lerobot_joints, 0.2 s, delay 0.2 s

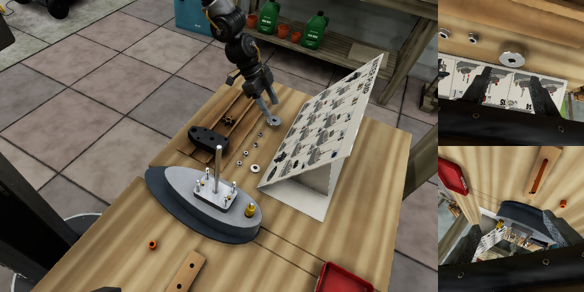R joints 75 37 -107 112 -25 -23 37, 506 -82 989, 32 57 -75, -86 -16 -49, 95. L joints 61 63 -112 70 -2 1 92, 567 561 868, 61 -11 -78, 17 98 0, 58. Torso joints 890. Base. Camera 602 -128 1468, -18 61 -77, 94 34 5
{"right_j1.pos": 75.0, "right_j2.pos": 37.3, "right_j3.pos": -107.0, "right_j4.pos": 112.0, "right_j5.pos": -25.3, "right_j6.pos": -23.4, "right_j7.pos": 36.8, "right_grip.pos": 86, "left_j1.pos": 60.5, "left_j2.pos": 62.9, "left_j3.pos": -111.6, "left_j4.pos": 70.4, "left_j5.pos": -2.1, "left_j6.pos": 0.7, "left_j7.pos": 92.1, "left_grip.pos": 52, "t1.pos": 890.3, "forward.pos": 0.0, "left.pos": 0.0, "turn_left.pos": 0.0}

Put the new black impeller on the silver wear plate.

{"right_j1.pos": 74.0, "right_j2.pos": 42.0, "right_j3.pos": -109.0, "right_j4.pos": 111.4, "right_j5.pos": -18.2, "right_j6.pos": -22.9, "right_j7.pos": 13.3, "right_grip.pos": 82, "left_j1.pos": 60.5, "left_j2.pos": 62.8, "left_j3.pos": -111.6, "left_j4.pos": 70.4, "left_j5.pos": -2.1, "left_j6.pos": 0.7, "left_j7.pos": 92.1, "left_grip.pos": 53, "t1.pos": 890.6, "forward.pos": 0.0, "left.pos": 0.0, "turn_left.pos": 0.0}
